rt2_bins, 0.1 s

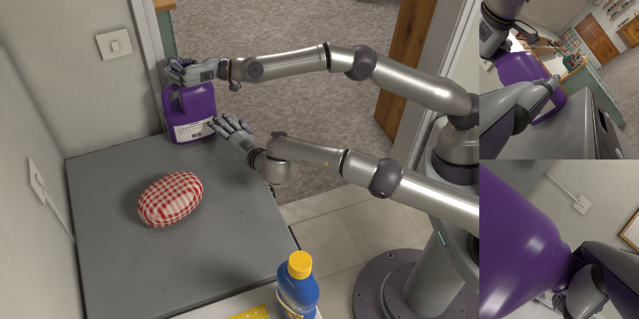R 870 -377 1119, 74 -67 4, 67 74 6, 0, tips 11 37 132, 23 57 133, 5 48 130, -11 28 71. L 700 -250 859, 29 -43 -86, -46 72 -51, 32, tips 61 -114 82, 33 -159 105, 5 -166 115, -22 -160 106. Camera 703 724 2013, -1 -63 -78, -100 7 -5

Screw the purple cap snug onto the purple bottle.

0 128 128 128 128 128 128 255 128 128 128 128 128 128 128 128 128 128 128 128 128 128 128 128 128 128 173 128 128 128 128 128 128 128 127 126 128 128 128
